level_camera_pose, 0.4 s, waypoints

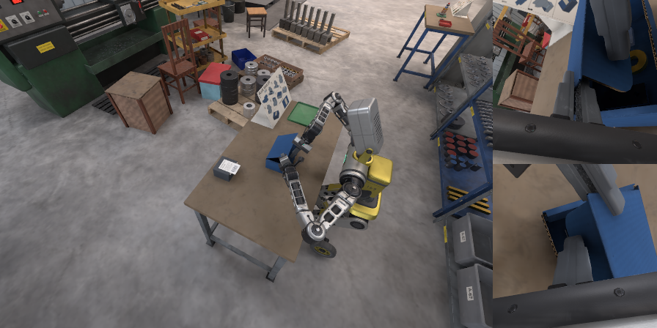R 293 947 795, -46 87 -18, -80 -32 50, 0. L 235 939 784, -6 34 94, 49 83 -27, 5. Base. Camera 1081, 1 79 61, 100 -2 0
R573737449454587482420468550000 L559735446494534594549583473005 B500500500

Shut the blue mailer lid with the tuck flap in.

R575743448454587482420468551000 L561740445489525596534592480000
